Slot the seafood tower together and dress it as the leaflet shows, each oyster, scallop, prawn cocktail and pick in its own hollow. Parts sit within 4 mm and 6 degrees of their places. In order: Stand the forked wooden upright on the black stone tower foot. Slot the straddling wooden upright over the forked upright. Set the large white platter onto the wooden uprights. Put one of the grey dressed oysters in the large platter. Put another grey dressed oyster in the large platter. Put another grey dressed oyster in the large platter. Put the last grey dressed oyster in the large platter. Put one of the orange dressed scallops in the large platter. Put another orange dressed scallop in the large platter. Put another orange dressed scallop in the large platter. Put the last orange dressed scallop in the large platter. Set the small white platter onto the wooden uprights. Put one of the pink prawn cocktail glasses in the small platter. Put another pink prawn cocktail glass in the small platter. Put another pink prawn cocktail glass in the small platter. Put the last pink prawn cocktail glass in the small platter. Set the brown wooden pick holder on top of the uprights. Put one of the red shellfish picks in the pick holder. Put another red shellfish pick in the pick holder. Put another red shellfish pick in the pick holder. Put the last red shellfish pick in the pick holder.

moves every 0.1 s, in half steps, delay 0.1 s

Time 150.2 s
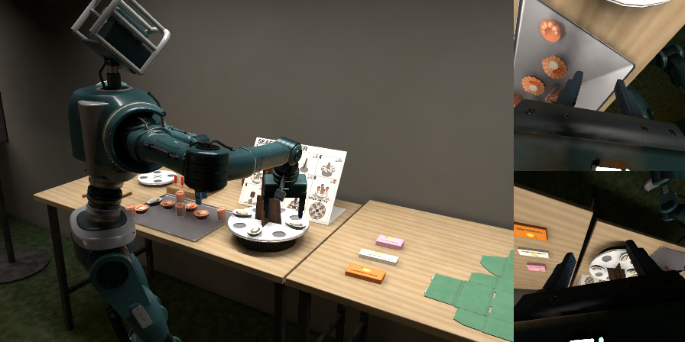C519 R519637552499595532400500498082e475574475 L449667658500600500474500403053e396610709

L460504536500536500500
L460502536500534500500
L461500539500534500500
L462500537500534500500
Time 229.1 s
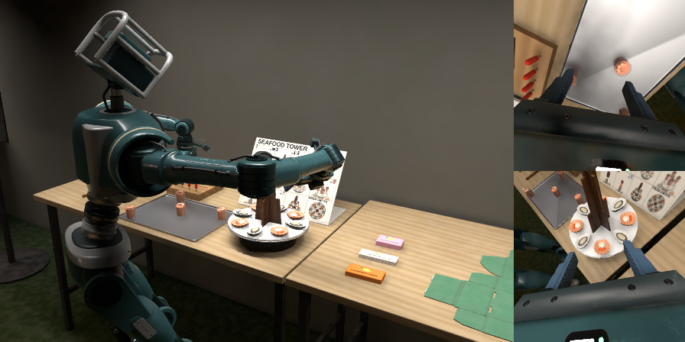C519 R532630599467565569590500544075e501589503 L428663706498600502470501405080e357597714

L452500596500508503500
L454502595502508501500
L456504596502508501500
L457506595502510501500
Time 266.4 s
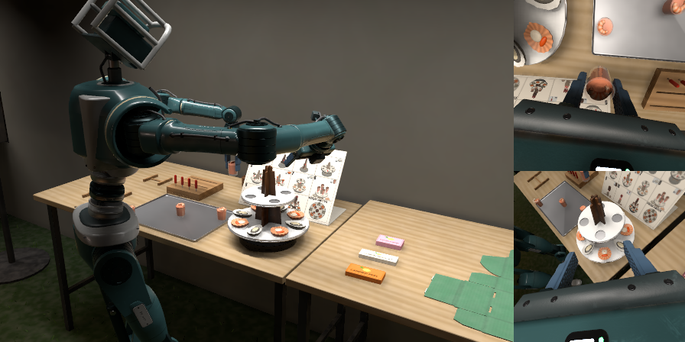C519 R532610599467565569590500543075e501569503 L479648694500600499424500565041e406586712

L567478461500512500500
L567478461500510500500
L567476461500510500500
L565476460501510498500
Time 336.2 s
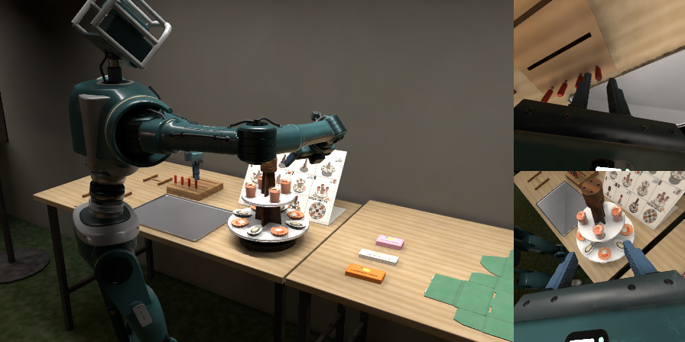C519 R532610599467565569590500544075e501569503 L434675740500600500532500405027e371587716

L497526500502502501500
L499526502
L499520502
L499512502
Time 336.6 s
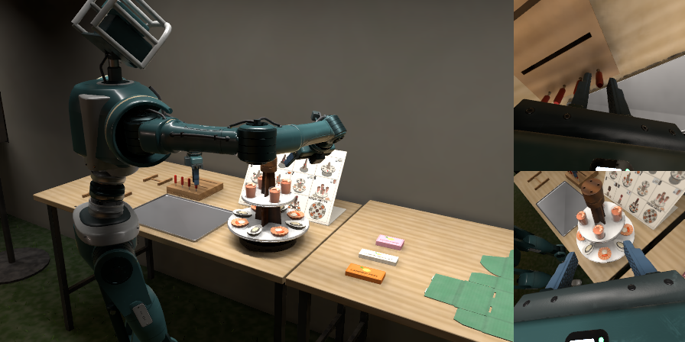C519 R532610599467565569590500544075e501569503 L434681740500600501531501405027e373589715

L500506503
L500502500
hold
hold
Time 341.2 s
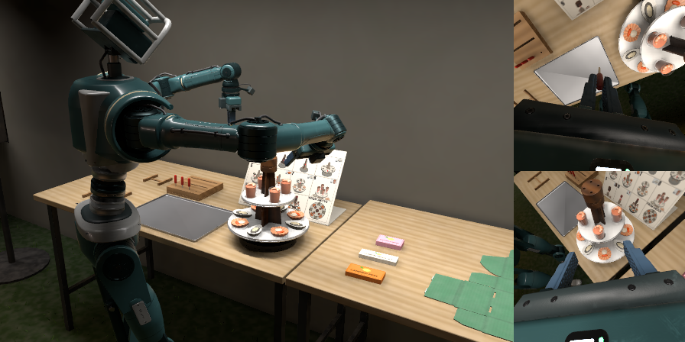C519 R532609599467565569590499544075e501568503 L478606685500600500532500405011e411570712

L560476432
L558484438e564480455
Re500498500 L558488438
L554494441
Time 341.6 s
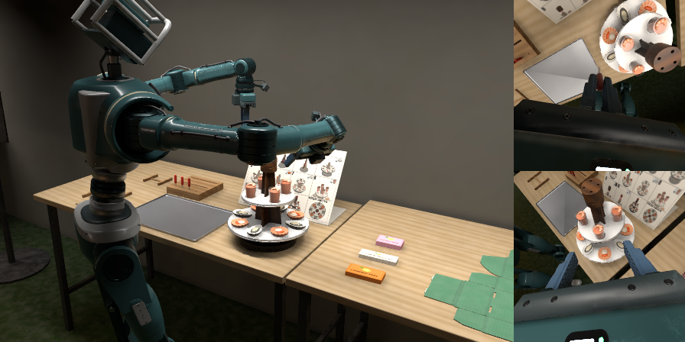C519 R532610599467565569590500543075e501570503 L491601670500600500532500405011e426563703

L554496441
L552504441
L552502444
L548502446
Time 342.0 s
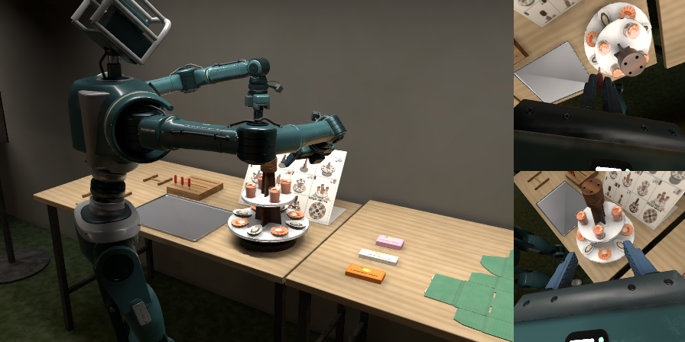C519 R532610599467565569590500544075e501569503 L503600657499600500532500405011e438561692

L544500452
L540500457
L532500466
L523500475
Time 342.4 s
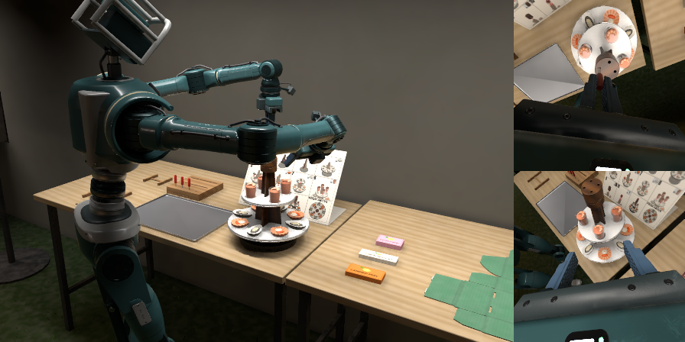C519 R532610599467565569590500544075e501569503 L513600647499600500532500405011e447560679

L512498486
hold
hold
hold
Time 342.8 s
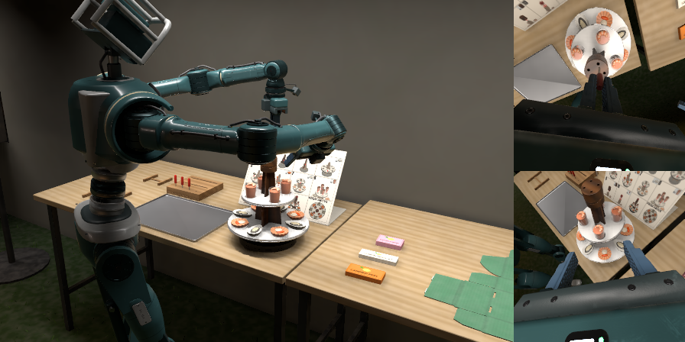C519 R532610599467565569590500544075e501569503 L516600643500600500532500405011e449560675

hold
Re500510500 L499508502
L499516502
L499518502
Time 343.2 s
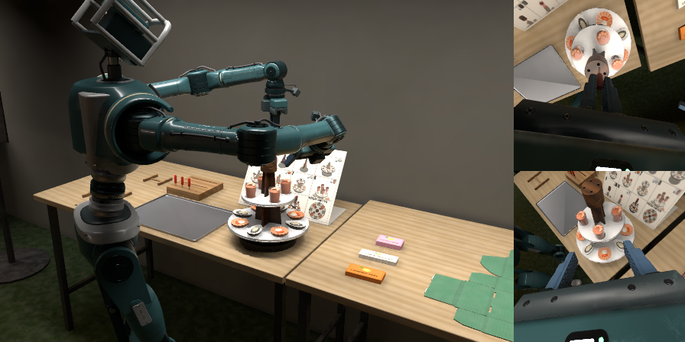C519 R532610599467565569590500543075e501570503 L516602643500600500532500405011e449561675

L498516499
L498512499
hold
hold
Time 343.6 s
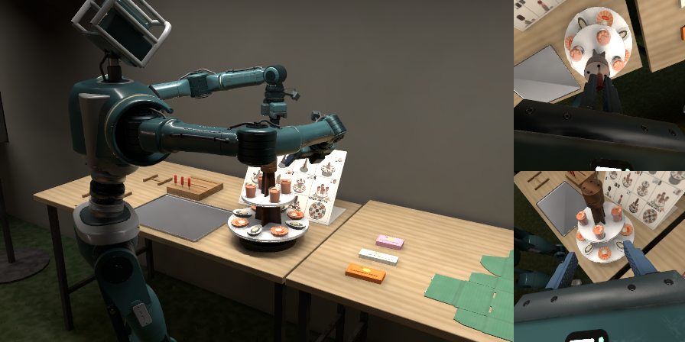C519 R532610599467565569590500544075e501570503 L515604643500600500532500405011e449563676

hold
L500502500
L500506500
L499510502
L499512502
L500512500
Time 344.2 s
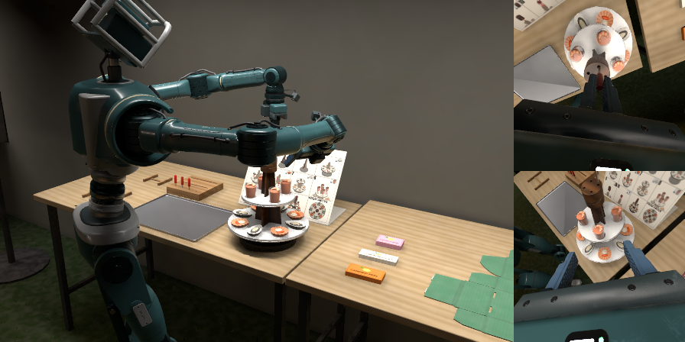C519 R532610599467565569590500544075e501570503 L515605643500600500532500405011e449564676

L501514498
L500514500
L498514499
L500512500
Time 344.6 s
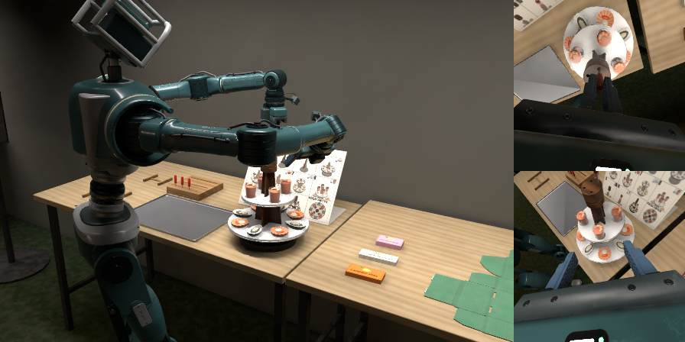C519 R532610599467565569590500544075e501570503 L515608643500600500532500405011e449565676

L500512500
L500510500
L500506500
hold
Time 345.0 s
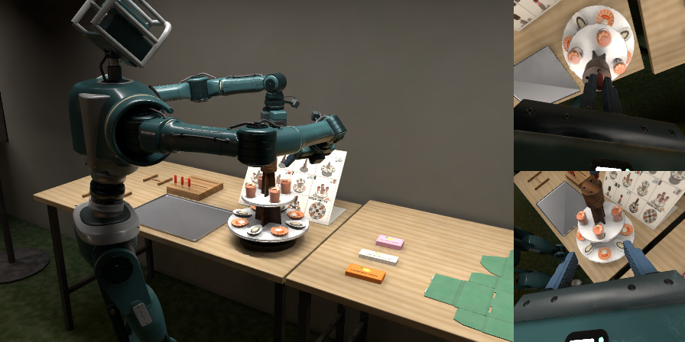C519 R532610599467565569590500544075e501570503 L515611643500600500532500405011e449567677

hold
L500500500500500500513
hold
hold
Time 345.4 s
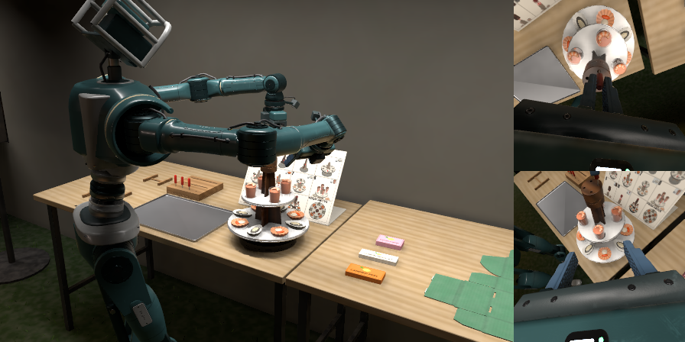C519 R532610599467565569590500544075e501570503 L515611643500600500532500405016e449567677

hold
hold
hold
L500488500
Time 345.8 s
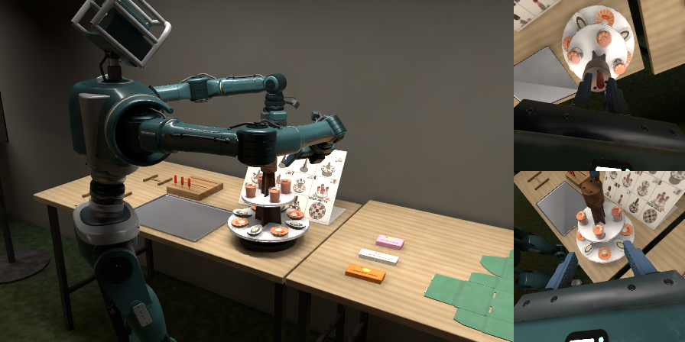C519 R532610599467565569590500544075e501570503 L515611643500600500532500405024e449567677

L499474502
L500462503
L498458506
L481462523
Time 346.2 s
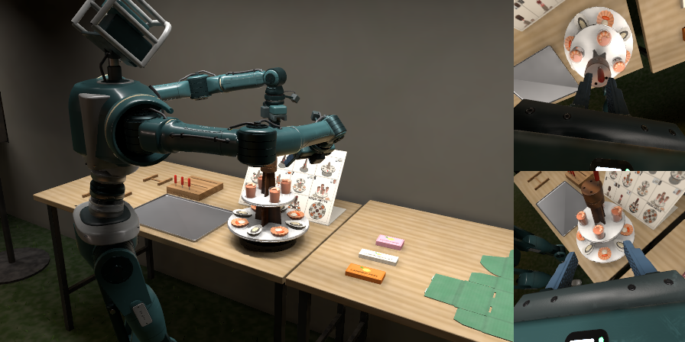C519 R532610599467565569590500544075e501570503 L515605644500600500532500405024e449565676

L463474545500500500504
L448490563e454496568
L439502572
L435504574
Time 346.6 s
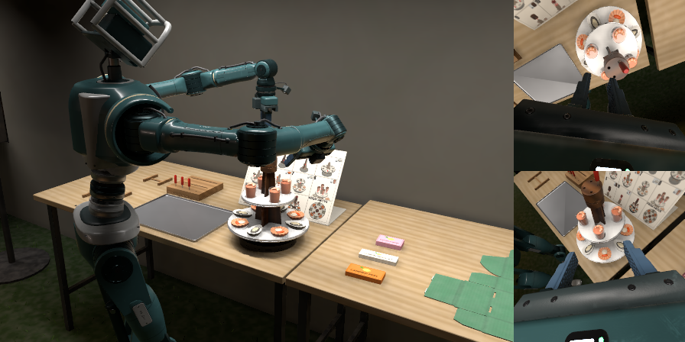C519 R532609599467565569590500544075e501570503 L507601654500600500532500405028e443563686

L433504573502502501500
L433506570
L433512570
L436522570499500502503e426510548
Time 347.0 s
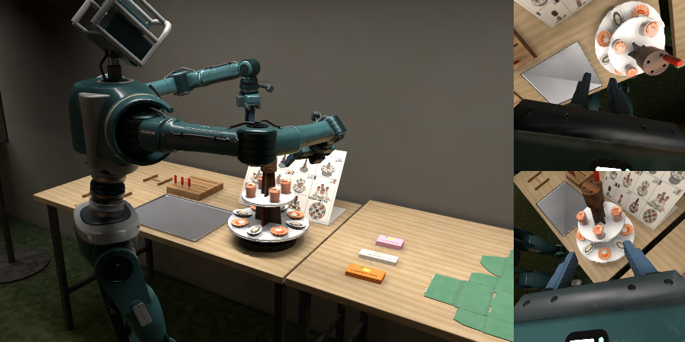C519 R532610599467565569590500544075e501570503 L492602670501600501531501405028e429565701

L440530568
L441536566500498500497
L441540566
L440544568
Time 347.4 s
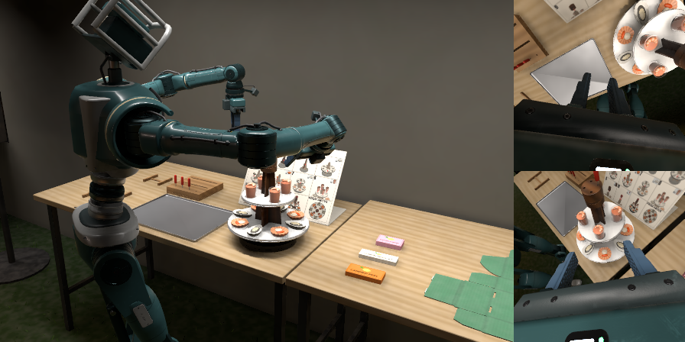C519 R532610599467565569590500544075e501571503 L479609685501600500532500405028e412569711

L441544566
L440546568e424512517
L441548569499500502500
L441548566499500502503
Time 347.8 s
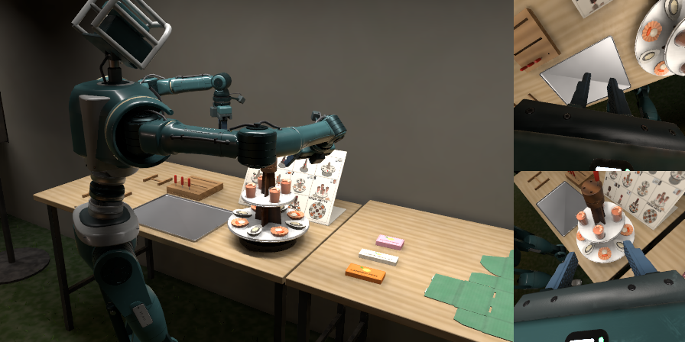C519 R532609599467565569590500544075e501571503 L466619700501600500532500405028e395573716

L442544562
L440540560500500500497
L438540559
L438538559
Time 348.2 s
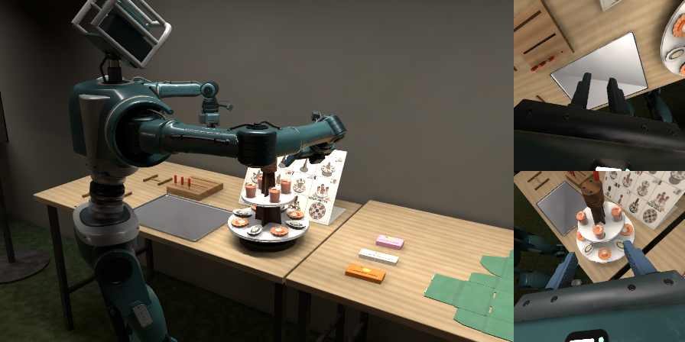C519 R532610599467565569590500544075e501571503 L453628713500600499532499405028e380576717

L440538563
L443540563
L444546561
L446556559500500500503
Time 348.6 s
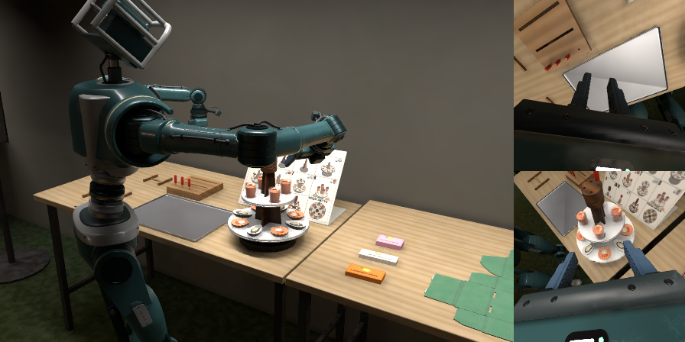C519 R532610599467565569590500544075e501571503 L440637727500600499532499405028e368576716

L451564556
L453572552502500501497
L455576546
L462576539e500504500
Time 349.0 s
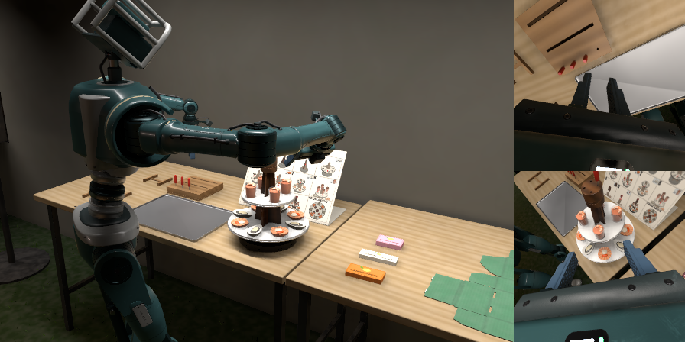C519 R532610599467565569590500544075e501571503 L429652739500600499532500405027e362577715

L474570530
L487560518
L495552507
L500536503
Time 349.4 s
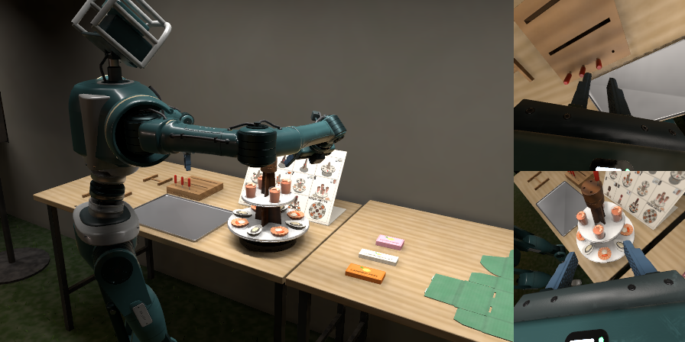C519 R532610599467565569590500543075e501570503 L425666745500600499532500405027e364579715

L502526501
L500514500
hold
hold
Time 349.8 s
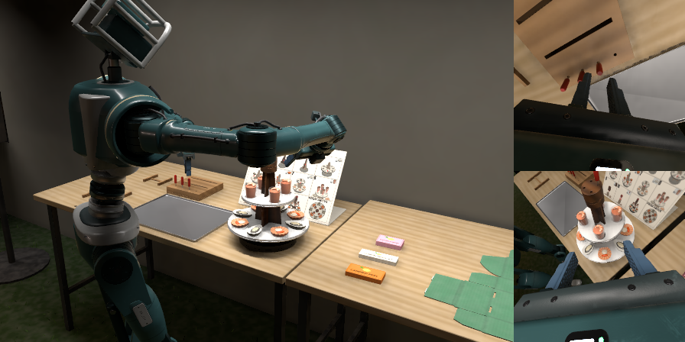C519 R532610599467565569590500544075e501570503 L425671745500600500532500405027e366581715

L502504501
L503508502
L504514505
L504518505
L504522505
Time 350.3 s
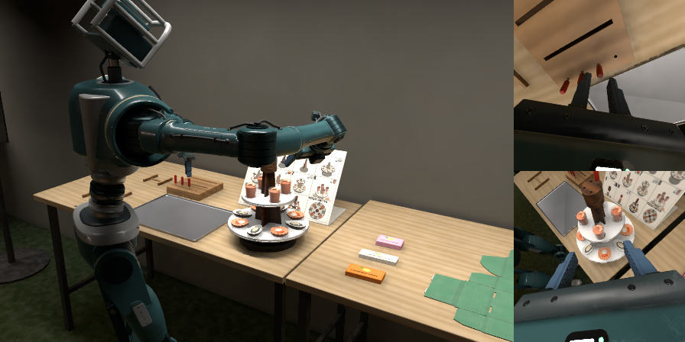C519 R532610599467565569590500544075e501570503 L425673745500600500532500405027e367582716

L502522504
L502520504
L502518501
L502518501
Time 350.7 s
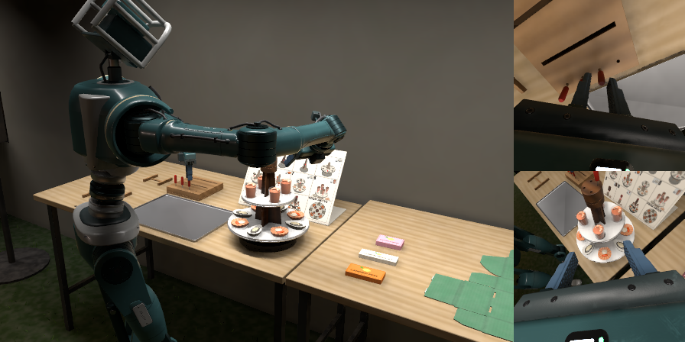C519 R532610599467565569590500544075e501570503 L426678746499600500532500405027e370585716

L500516500
L500512500
L500510500
hold
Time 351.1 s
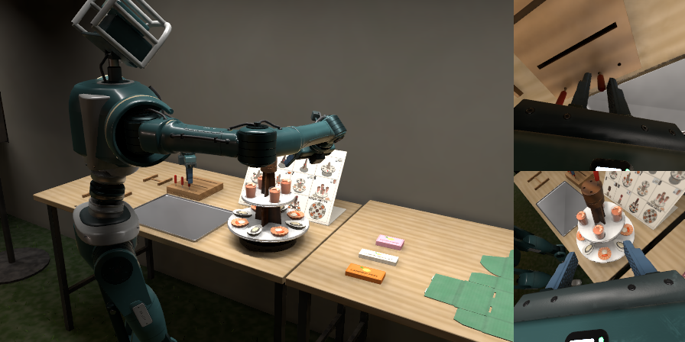C519 R532610599467565569590500544075e501570503 L426681746500600500532500405027e371586716

hold
hold
L500500500500500500497
hold
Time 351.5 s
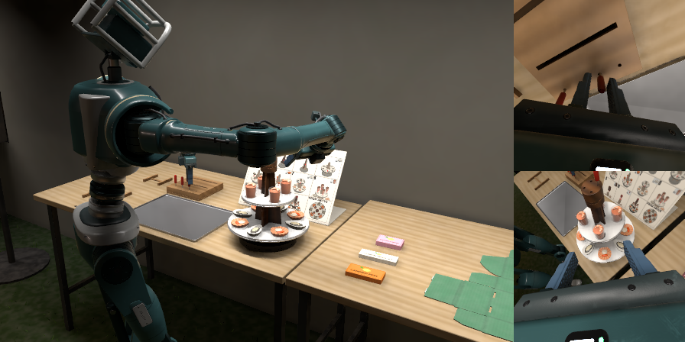C519 R532610599467565569590500544075e501570503 L426682746500600500532500405026e372586716

L500500500500500500497
hold
L500500500500500500497
hold
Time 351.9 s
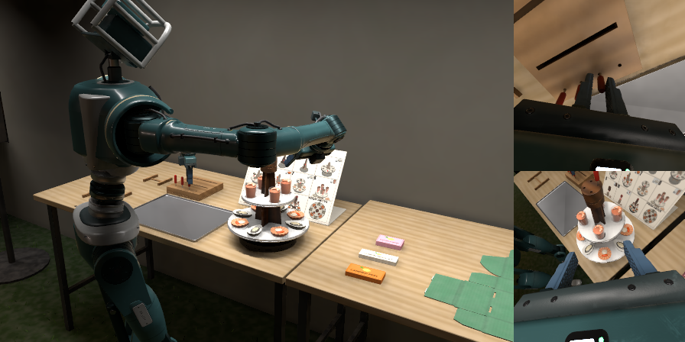C519 R532610599467565569590500544075e501570503 L426682746500600500532500405018e372586716

L500500500500500500497
hold
L500500500500500500497
hold
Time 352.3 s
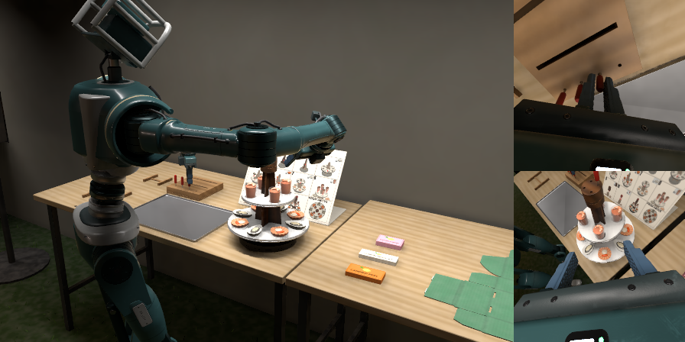C519 R532610599467565569590500544075e501570503 L426682746500600500532500405012e372586716

L500500500500500500497
hold
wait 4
L500494500
L500486500
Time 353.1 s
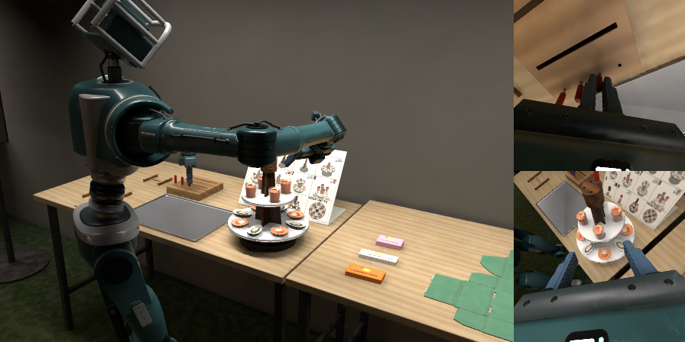C519 R532610599467565569590500544075e501570503 L426682746500600500532500405011e372586716

L500478500
L500472500
L500462500
L500454500
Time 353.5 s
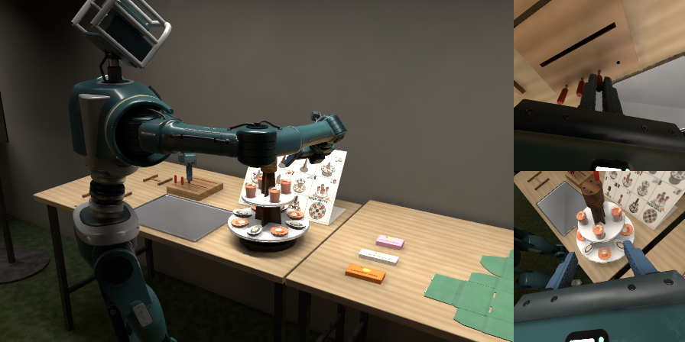C519 R532610599467565569590500544075e501570503 L426677746500600500532500405011e370585716

L498448499
L502444494
L510436483500502500500
L522428469500504500500
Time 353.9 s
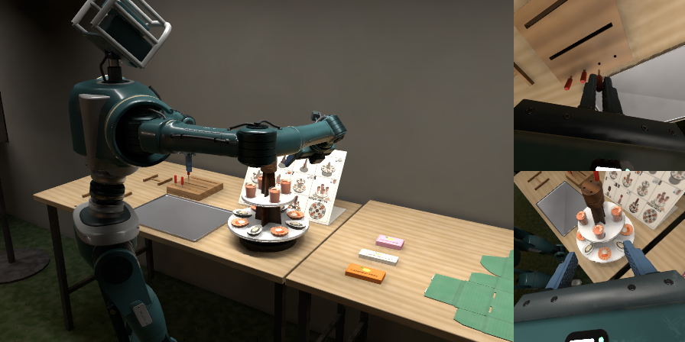C519 R532610599467565569590500544075e501570503 L426666746500600500532500405011e365581715

L533422460500506500500
L538422453500508500500
L536422452500508500500
L535422454500506500500e508484503
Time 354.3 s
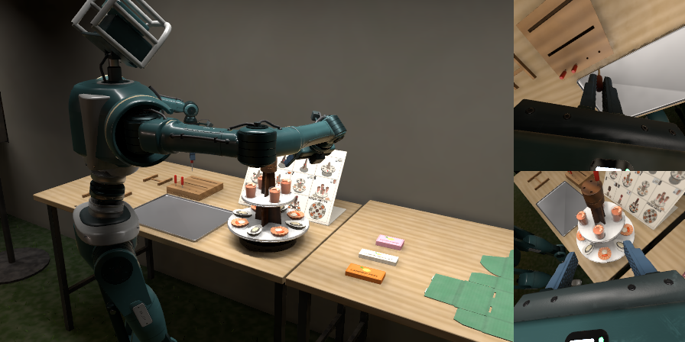C519 R532610599467565569590500544075e501570503 L432650738500600500528500404011e363577715

L536422452500506500500
L539426449499508502500
L543434442499510502500
L550442437498510499500
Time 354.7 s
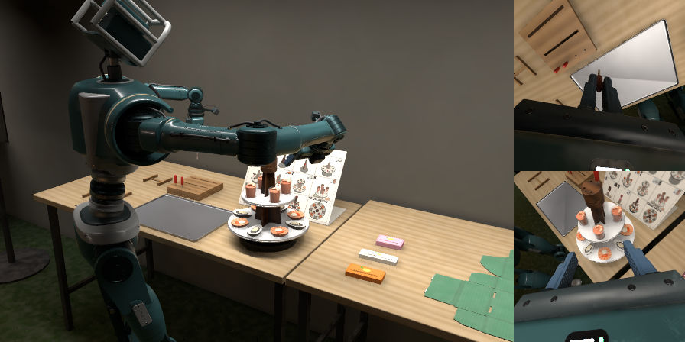C519 R532610599467565569590500544075e501570503 L440633727500600501523501403011e366575716

L556452434498508499500
L558462436500508500500e561492507
L559464434500510500500
L560462432500510500500
